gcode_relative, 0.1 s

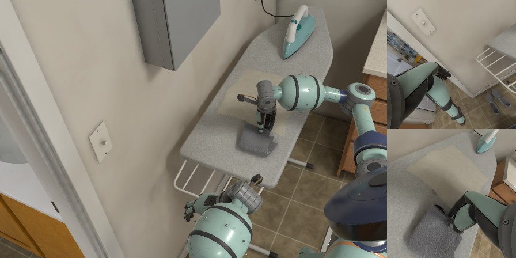R 462 -430 917, -3 34 -94, 9 -94 -34, 0, tips 16 42 122, 20 58 125, 4 56 125, -12 52 122. L 427 52 1061, 0 0 -100, -100 0 0, 96, tips 15 12 123, 21 -106 124, 4 -106 125, -13 -107 122. Camera 117 577 2097, 36 -57 -74, -89 -45 -8

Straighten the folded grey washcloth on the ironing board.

T1 G91 G1 X-2.4 Y1.5 Z-0.9 A0.0 B0.0 C-1.5 S0.0
